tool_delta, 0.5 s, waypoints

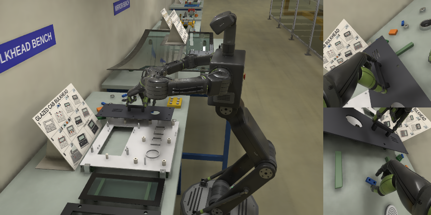R -81 804 1702, 0 100 0, -74 0 -68, 18, tips 15 23 125, 15 70 126, 6 44 74, -10 40 66, -21 39 59. L -156 714 1523, 0 100 0, 99 0 -14, 63, tips 14 6 125, 16 -98 126, 6 -45 63, -10 -43 56, -22 -42 51. Base. Camera 846, -1 43 90, 100 1 0

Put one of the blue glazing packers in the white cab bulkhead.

R500501525t500500500i500500500m500500500r500500500l500500500 L500500499500500500484t502466502i501533502m500500500r500501500l500500500
